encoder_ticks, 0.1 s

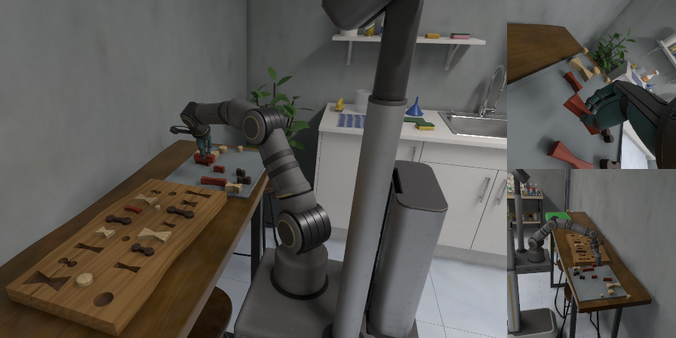R joints 41 32 12 72 -43 60 73, 476 -365 91, 2 0 -100, 3 -100 1, 5, tips 13 30 104, 20 49 105, 6 48 105. Torso joints 591. Base. Camera -10 666 580, 25 -87 -43, -96 -28 1
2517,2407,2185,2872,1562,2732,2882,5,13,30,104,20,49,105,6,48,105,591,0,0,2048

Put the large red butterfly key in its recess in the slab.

2435,2354,2198,2952,1542,2760,2988,0,14,44,99,19,43,103,5,40,102,591,0,0,2048
